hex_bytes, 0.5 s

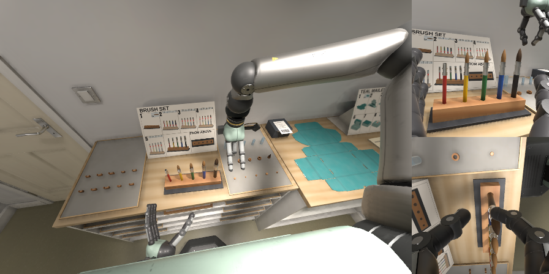R 99 463 351, 0 100 0, 15 0 -99, 23, tips 0 -21 144, 23 101 131, 0 20 146, -23 101 130. L -124 539 122, 19 -31 93, 98 0 -20, 126, tips 0 76 145, 23 -74 147, 0 -74 147, -23 -74 147. Base. Head -8 48. Camera 702, 0 74 67, 100 0 0

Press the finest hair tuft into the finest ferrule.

D626A993F800800800CFE800800800800800800800800800800800800800800800800800800000800800800800800800800800800800800800800800800800800
